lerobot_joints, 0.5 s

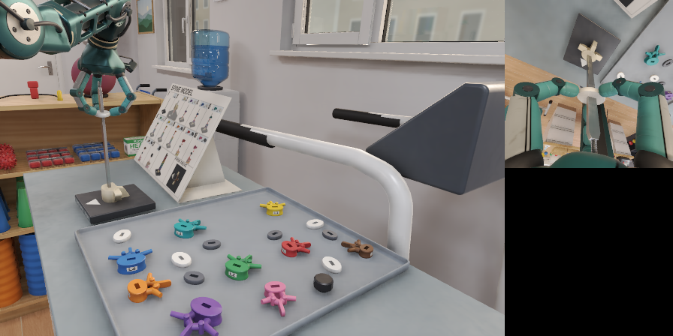R joints -41 44 67 29 -90 139, 444 396 1086, -11 -8 -99, 1 -100 8, 33, tips 0 -25 136, 22 12 136, -21 12 136. Torso joints 844. Base. Camera 272 -439 1231, 55 77 -31, 82 -57 4
{"j1.pos": -41.5, "j2.pos": 44.1, "j3.pos": 67.4, "j4.pos": 29.4, "j5.pos": -90.0, "j6.pos": 139.4, "grip.pos": 22, "thumb_x.pos": 0.0, "thumb_y.pos": -25.2, "thumb_z.pos": 135.9, "index_x.pos": 21.6, "index_y.pos": 12.5, "index_z.pos": 136.0, "middle_x.pos": -21.3, "middle_y.pos": 12.3, "middle_z.pos": 136.1, "t1.pos": 843.8, "forward.pos": 0.0, "left.pos": 0.0, "turn_left.pos": 0.0}

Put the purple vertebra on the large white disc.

{"j1.pos": -41.5, "j2.pos": 44.1, "j3.pos": 67.4, "j4.pos": 29.4, "j5.pos": -90.0, "j6.pos": 139.4, "grip.pos": 96, "thumb_x.pos": 0.0, "thumb_y.pos": -80.3, "thumb_z.pos": 153.6, "index_x.pos": 68.4, "index_y.pos": 40.0, "index_z.pos": 153.4, "middle_x.pos": -69.0, "middle_y.pos": 39.8, "middle_z.pos": 153.5, "t1.pos": 843.8, "forward.pos": 0.0, "left.pos": 0.0, "turn_left.pos": 0.0}
